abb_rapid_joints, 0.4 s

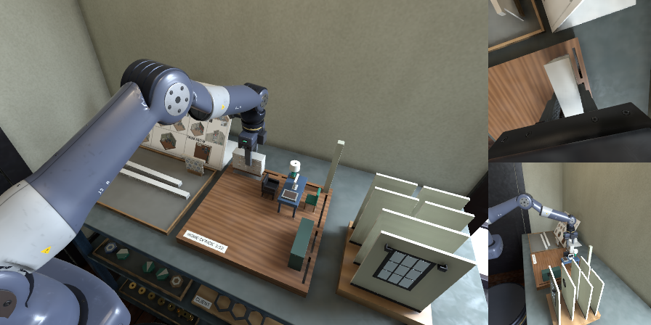R joints 13 74 34 0 72 -101, 697 -148 103, 0 0 -100, 100 -4 0, 36. Torso joints 537. Base. Camera 56 -373 660, 71 28 -65, 37 -93 1
MoveAbsJ [13.1,74.3,33.7,-0.1,71.9,-100.6], vmax, fine, tool0;
g_MoveTo 35.7;
Set_torso [537.2];
Set_base [0.0,0.0,0.0];

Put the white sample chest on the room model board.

MoveAbsJ [13.1,75.0,33.2,-0.1,71.8,-101.1], vmax, fine, tool0;
g_MoveTo 29.7;
